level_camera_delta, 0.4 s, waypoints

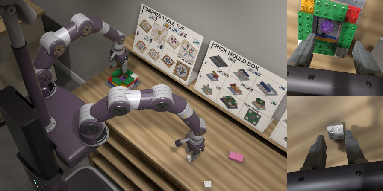R 268 1393 856, 0 100 0, -46 0 89, 36. L -113 1327 1395, 0 100 0, -78 0 63, 70. Base. Camera 1448, 2 75 66, 100 -2 0

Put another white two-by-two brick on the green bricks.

R499522500500505500500 L352494509499489500500 B500500500
